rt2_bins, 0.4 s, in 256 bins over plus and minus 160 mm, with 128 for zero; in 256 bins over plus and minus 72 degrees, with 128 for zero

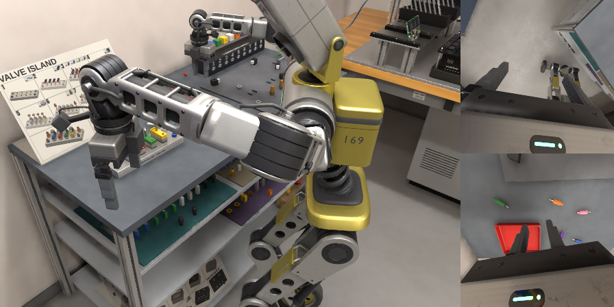R 439 -514 120, 0 0 -100, -95 31 0, 36. L 385 383 317, 0 0 -100, 0 -100 0, 110. Base. Camera 103 933 805, 12 -80 -59, -99 -15 1

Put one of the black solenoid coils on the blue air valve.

0 112 56 122 128 128 92 173 128 128 128 128 128 128 0 128 128 128
